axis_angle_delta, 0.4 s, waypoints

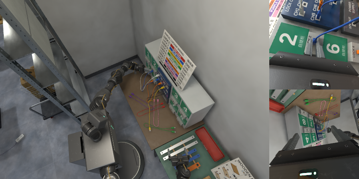R 542 -171 319, 18 80 -57, -98 22 0, 110. L 593 632 243, 80 -59 1, 1 -2 -100, 12. Base. Camera 308 -339 1643, 5 50 -86, 96 -26 -10

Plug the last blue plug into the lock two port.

right position: -0.1 0.0 0.1; rotation: 0.19 -0.98 0.03 0.1
left position: -0.3 0.0 0.1; rotation: -0.02 0.03 -1.00 0.5; gripper: 2.5
base: 0.0 0.0 0.0
